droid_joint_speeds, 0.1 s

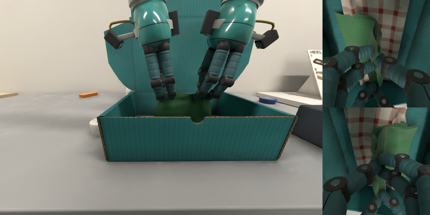R joints 123 71 -85 130 92 -67 -94, 428 -93 105, 18 21 -96, -98 0 -18, 0, tips 0 -2 145, 12 11 144, -12 7 149. L joints 131 51 -91 121 -88 64 97, 425 -11 104, 18 -20 -96, 98 0 18, 0, tips 0 4 146, 12 -11 146, -12 -6 147. Torso joints 384. Base. Head 0 19. Camera 189 0 150, 95 0 -33, 0 -100 0

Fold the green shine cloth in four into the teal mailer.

[-0.25, -0.13, -0.16, -0.10, -0.72, 0.18, 0.13, 1.00, 0.000, -0.028, 0.019, 0.000, 0.014, 0.008, 0.000, 0.019, 0.009, -0.21, -0.09, -0.20, -0.05, -0.70, -0.15, 0.10, 1.00, 0.000, 0.000, 0.000, 0.000, 0.000, 0.000, 0.000, 0.000, 0.000, -0.003, 0.000, 0.000, 0.00, 0.00, 0.00]
